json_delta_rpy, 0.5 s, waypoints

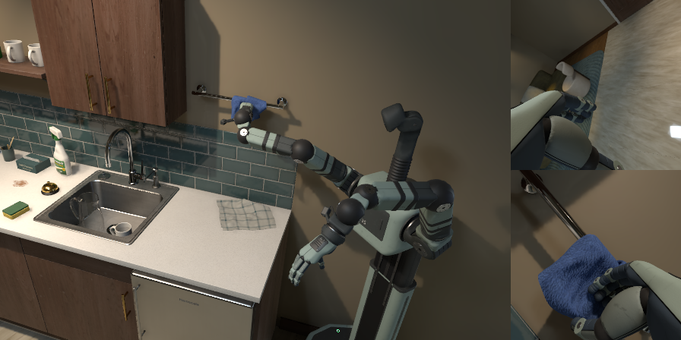R 362 -619 1433, -38 -55 -75, -42 -61 67, 34, tips 13 16 104, 17 62 105, 3 63 105, -11 63 102. L 601 212 1343, 0 0 -100, -100 0 0, 81, tips 13 10 103, 18 -89 104, 3 -89 105, -11 -90 102. Camera 1137 791 2086, -45 -74 -50, -87 48 7

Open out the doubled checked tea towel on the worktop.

{"right": {"position": {"x": 39.8, "y": 54.3, "z": -18.8}, "rotation": {"roll": 10.8, "pitch": -6.6, "yaw": 0.6}, "grip": 0.42, "thumb": {"thumb_x": 0.2, "thumb_y": -0.6, "thumb_z": 0.0}, "index": {"index_x": -0.1, "index_y": -0.3, "index_z": -0.1}, "middle": {"middle_x": 0.1, "middle_y": 0.1, "middle_z": 0.0}, "ring": {"ring_x": 0.0, "ring_y": 0.2, "ring_z": 0.0}}, "left": {"position": {"x": 0.1, "y": -0.1, "z": -0.1}, "rotation": {"roll": 0.0, "pitch": -0.1, "yaw": 0.0}}}
